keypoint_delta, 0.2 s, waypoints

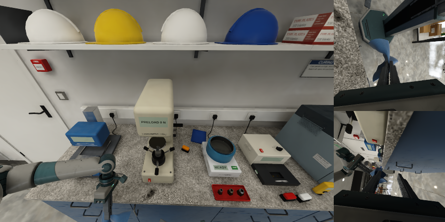R -23 827 146, -91 10 40, 10 99 -4, 60. L -284 719 161, -2 86 -50, -2 -51 -86, 5. Camera 1658, 0 56 83, 100 0 0

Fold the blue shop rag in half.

R500500500 L499548493501502506501497497
